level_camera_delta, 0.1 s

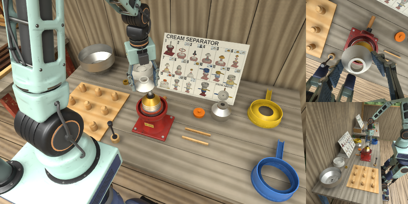R -72 559 618, -1 100 0, 96 0 29, 79. Base. Camera 815, -5 73 68, 100 7 0

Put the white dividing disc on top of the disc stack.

R521518494500500499492 B500500500
